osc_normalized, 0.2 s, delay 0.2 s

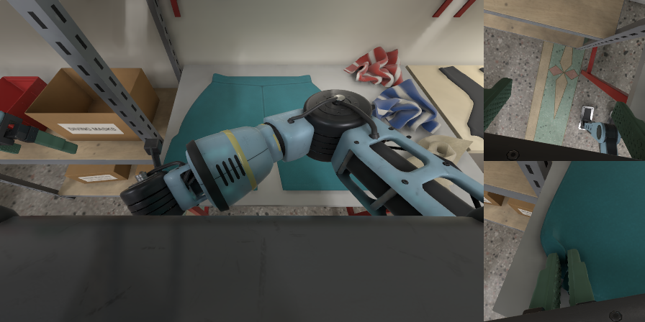R 370 188 778, 51 29 -81, 50 -87 1, 10. L 380 412 912, 21 0 -98, 0 -100 0, 110. Base. Head 0 63. Camera 207 0 1191, 46 0 -89, 0 -100 0

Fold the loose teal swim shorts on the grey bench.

[0.003, -0.013, 0.000, -0.008, -0.009, 0.000, 0.88, 0.000, 0.000, 0.000, 0.000, 0.000, 0.000, -1.00, 0.000, 0.000, 0.000, 0.000, 0.000]
